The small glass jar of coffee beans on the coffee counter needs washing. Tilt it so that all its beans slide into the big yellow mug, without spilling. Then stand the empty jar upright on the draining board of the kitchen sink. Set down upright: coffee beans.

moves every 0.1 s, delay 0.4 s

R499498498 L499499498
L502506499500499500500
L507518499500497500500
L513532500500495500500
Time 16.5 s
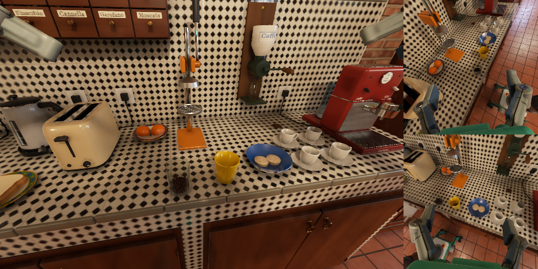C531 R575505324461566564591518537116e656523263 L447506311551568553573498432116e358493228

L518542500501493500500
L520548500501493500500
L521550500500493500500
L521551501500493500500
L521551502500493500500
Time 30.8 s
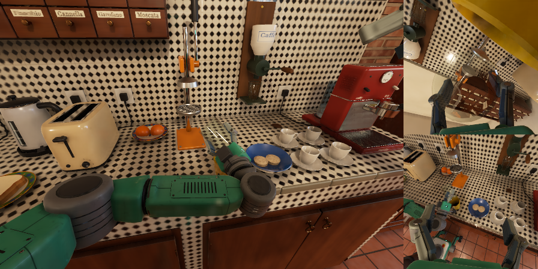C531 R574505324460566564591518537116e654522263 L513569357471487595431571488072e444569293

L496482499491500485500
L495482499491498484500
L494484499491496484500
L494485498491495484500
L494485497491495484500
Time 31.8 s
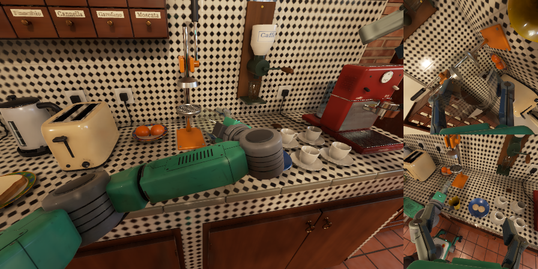C531 R574505324460566564591518537116e654522263 L510557357467525591468588464072e447567293

L491491497493494483500e499487503
L491491496493495483500e497488503
L491492496493495483500e494489503
L490493496493495482500e491489504
L490494497494495482500e488489504
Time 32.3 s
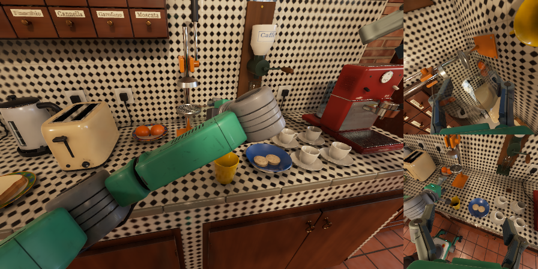C531 R574505324460566564591518537116e654522263 L506552357470547583499587450072e448565293

L490495496494495482500e487493503
L489495496495495482500e486494503
L489496495495496482500e486499502
L488497496495495482500e484502501
L488499496495495482500e484502501
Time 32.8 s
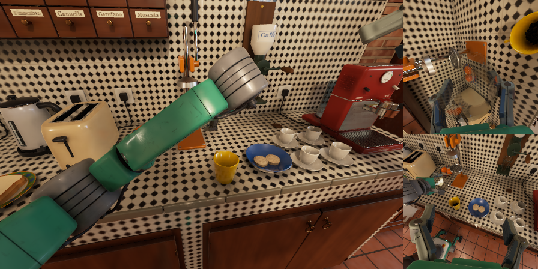C531 R574505324460566564591518537116e654522263 L502550356479563575527577442072e444561295

L488499496496495482500e481505500
L488500496496495481500e481505500
L488502496496495481500e480507499
L487502496497495481500e477508498
L486503496498496482500e475512496
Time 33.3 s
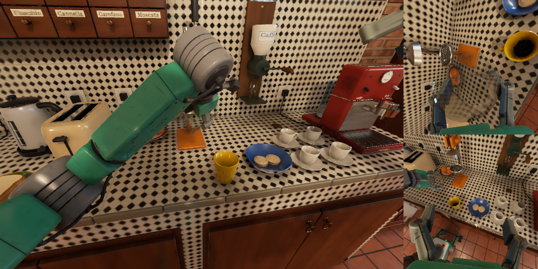C531 R574505324460566564591518537116e654522263 L497550354496574567554558439072e435561296

L486504495498496482500e475513495
L486505495498495481500e474513494
L486505496498495481500e474513493
L486506496498496482500e473514491
L488505497499497485500e474511491
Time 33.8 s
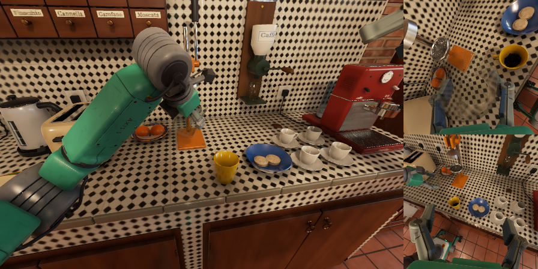C531 R574505324460566564591518537116e655522263 L491551353515576563575533442072e423566295

L490504497500497489500e478505493
L494502497500498493500e487502496
hold
hold
hold
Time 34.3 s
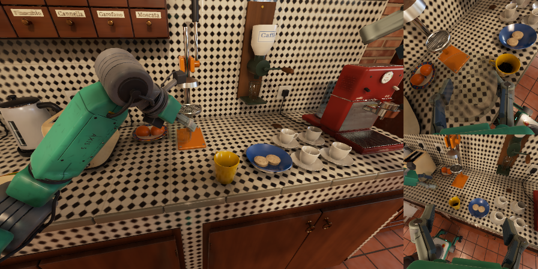C531 R575505324460566564591518537116e655523263 L485555351534570563585506448072e408573291

L499498499
hold
B500498497
B499495491
B499490483
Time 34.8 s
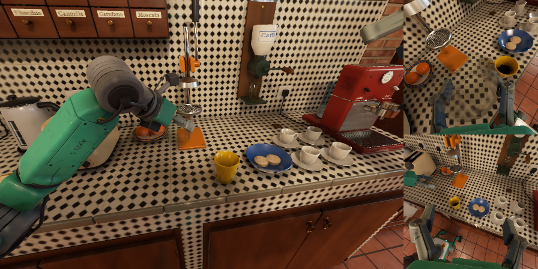C531 R575505324460566564591518537116e655523263 L484556351537568563586500449072e405574289

B498486476
B498482469
B497478462
B497474455
B496471450
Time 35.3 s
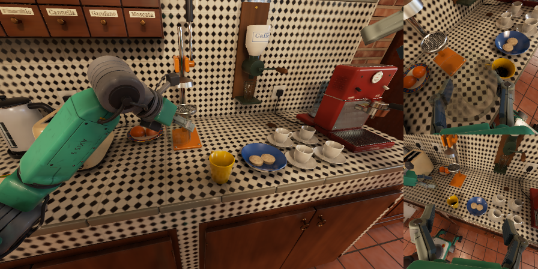C531 R575505324461566564591518537116e656523264 L485556351537568563586500449072e405574289

B495468444
B494465438
B493462433
B493459427
B492457424
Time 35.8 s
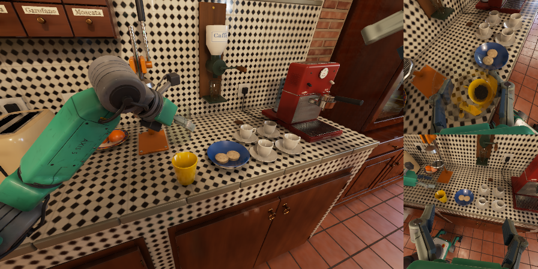C531 R575505324461566564591518537116e654523265 L485556351537568563586500449072e403573287

B492454420
B491452417
B491451414
B491450412
B491450411
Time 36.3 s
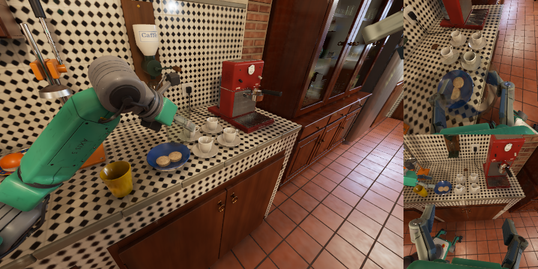C531 R575505324460566564591518537116e656523262 L485556351537568563586500449072e406573289

B490449410
B490449409
B490449411
B490449410
B491450413
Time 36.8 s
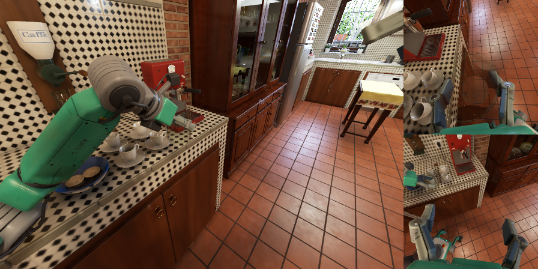C531 R575505324460566564591519537116e651523267 L484556351537569563586500449072e400573286

B491452414
B492453418
B492455420
B493457424
B492459427
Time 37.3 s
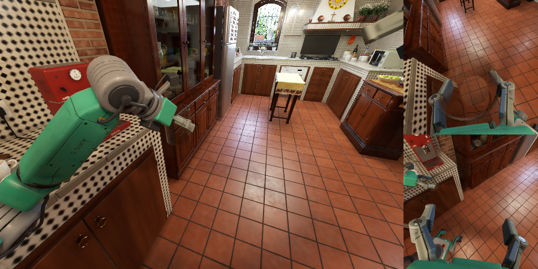C531 R575505324460566564591518537116e651523266 L484556351537569563586500449072e400573286

B493462433
B494465438
B495468444
B496471449
B496475456
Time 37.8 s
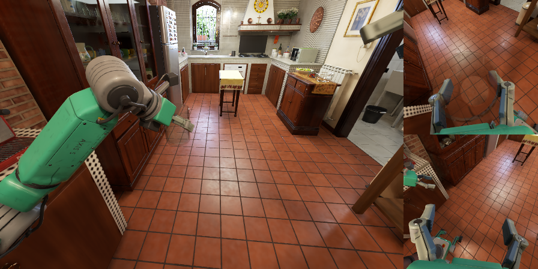C531 R574505324460566564591518537116e651522266 L484556351537569563586500449072e400574286

B497479462
B498482469
B499486476
B499490484
B499495491
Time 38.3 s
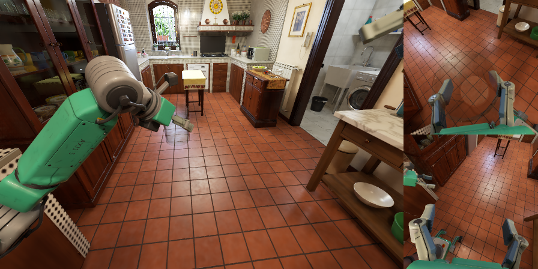C531 R574505324460566564591518537116e652522265 L483556351537569563586500449072e401574288

hold
hold
hold
hold
hold
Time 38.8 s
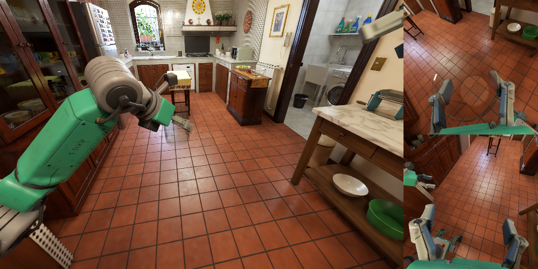C531 R574505324460566564591518537116e653522263 L483556351537568563586500449072e403574289

hold
hold
B503501500
B508501500
B512502500
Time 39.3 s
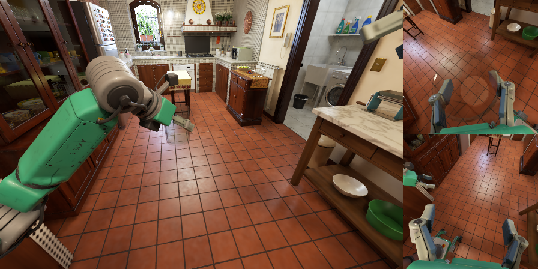C531 R575505324461566564591518537116e655522263 L484556351537568563586500449072e405574289

B516502500
L498499499 B520503500
B525503500
B529503500
B534503500
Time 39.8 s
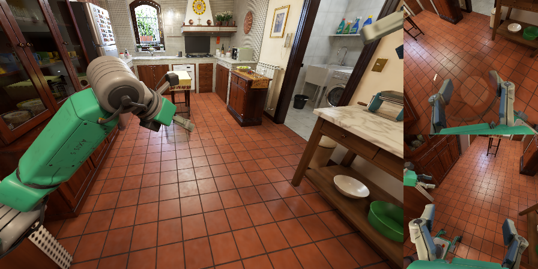C531 R575505324460566564591518537116e655523262 L484556351537568563586500449072e405574289

B537504500
B541504500
B545505500
B548505500
B551506500
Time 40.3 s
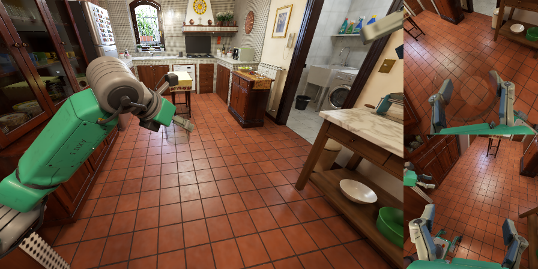C531 R575505324461566564591518537116e655523261 L484556351537568563586500449072e405574288

B555506500
B559507500
B561507500
L499498499 B564507500
B566507500
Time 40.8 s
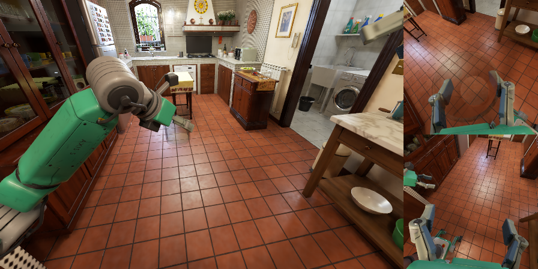C531 R575505324460566564591518537116e655523263 L484556351537568563586500449072e404574290

B568507500
B571508500
B573508500
B575508499
B576508500
